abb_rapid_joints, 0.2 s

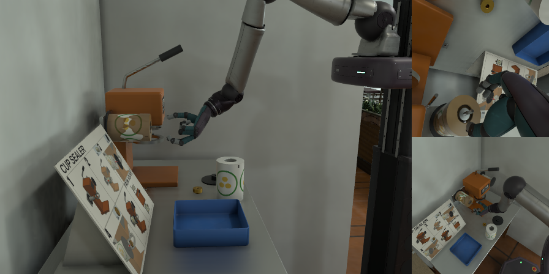R joints 9 74 -20 93 -37 -55 -117, 659 -180 232, 98 -18 -1, 8 47 -88, 56, tips 15 11 124, 23 82 125, 6 82 125, -10 40 66, -22 40 59. Torso joints 910. Base. Camera 836 1015 476, -23 -95 -22, -97 24 0
MoveAbsJ [8.9,74.0,-20.0,92.8,-37.3,-55.3,-117.4], vmax, fine, tool0;
g_MoveTo 55.8;
Set_thumb [15.1,11.4,124.2];
Set_index [23.4,82.3,125.5];
Set_middle [5.8,82.0,124.7];
Set_ring [-9.8,40.3,65.7];
Set_little [-21.6,39.6,59.4];
Set_torso [910.3];
Set_base [0.0,0.0,0.0];

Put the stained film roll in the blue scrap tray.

MoveAbsJ [8.9,74.2,-20.1,92.0,-37.3,-54.9,-117.3], vmax, fine, tool0;
g_MoveTo 55.6;
Set_thumb [15.1,11.6,124.2];
Set_index [23.2,82.2,125.5];
Set_ring [-9.9,40.2,65.3];
Set_little [-21.8,39.7,58.9];
